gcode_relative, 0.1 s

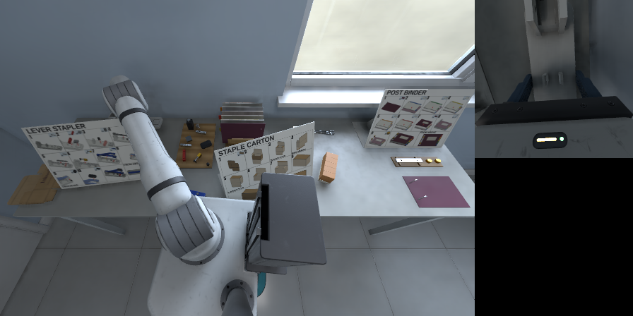R 568 -573 51, 34 2 -94, 8 -100 1, 76. Base. Head -85 58. Camera -69 80 793, 5 -53 -85, -100 -9 0

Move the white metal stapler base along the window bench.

G91 G1 X-8.1 Y1.8 Z8.1 A-0.1 B-0.1 C-0.2 S65.8
